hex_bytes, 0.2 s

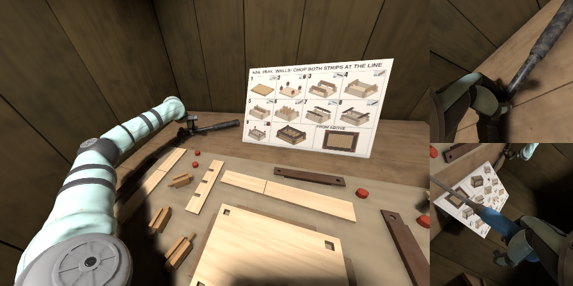R 413 146 182, 70 19 69, -68 -15 72, 0, tips 8 22 101, 16 29 63, 5 29 58. L -173 382 640, 0 100 0, -8 0 -100, 13, tips 15 -28 104, 15 -54 105, 4 -52 105. Base. Head 37 25. Camera 401, -9 59 80, 99 15 0

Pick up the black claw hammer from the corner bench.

800800800800800800FFF8008008008008008008008008007E97F180B7FE7FF85EFFF800800800800800800800800800800800800800800
